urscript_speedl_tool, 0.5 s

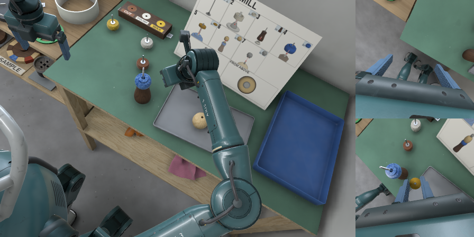R 73 608 445, -22 88 42, 89 0 46, 29. L -292 590 490, 0 100 0, 98 0 -20, 110. Base. Camera 762, 13 88 45, 99 -15 0

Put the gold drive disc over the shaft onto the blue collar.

speedl(in_tool([0.086, -0.102, -0.033, 0.15, 0.00, -0.31]), a=5) # right
rq_move(205) # right
speedl(in_tool([0.000, 0.000, 0.000, 0.00, 0.00, 0.00]), a=5) # left
rq_move(0) # left
set_base([0.000, 0.000, 0.000])
